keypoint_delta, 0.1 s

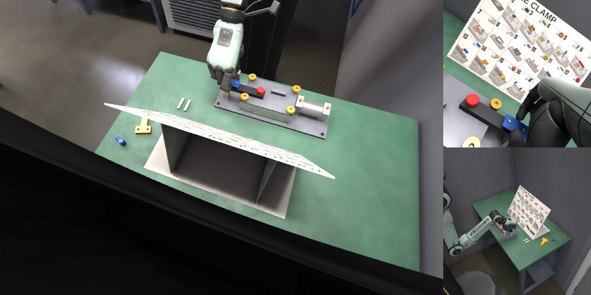R 21 507 436, 5 100 -3, -38 -1 -93, 8, tips 22 36 129, 24 73 131, 8 54 78, -14 51 69. Base. Camera 1405, -1 92 40, 100 1 0

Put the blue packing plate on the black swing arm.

R500502500497500492503500508t500503498i501497499m500500501r500500501 B500500500
